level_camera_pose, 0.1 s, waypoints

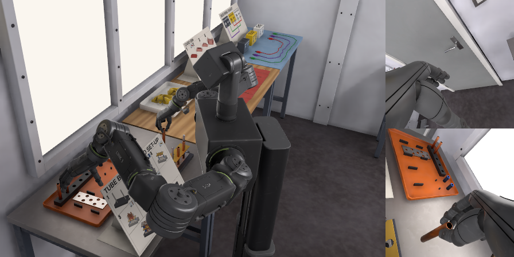R -94 1038 1632, -1 100 0, -98 -1 -22, 6, tips 12 29 105, 20 46 106, 5 48 105, -8 36 48, -18 35 43. L -285 774 910, 0 100 0, 99 0 12, 81, tips 13 10 103, 18 -89 104, 3 -90 105, -11 -90 102, -24 -88 86. Base. Camera 2071, 2 53 85, 100 -4 0
R476759658499600500402499478006t500500500i500500500m500500500r500500500l500500500 L429693477500600500599500512081t500500500i500500500m500500500r500500500l500500500 B500500500

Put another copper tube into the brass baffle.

R491761655499600500402499481000t502510497i499493498m501497499r500499500l501498502 B501500500
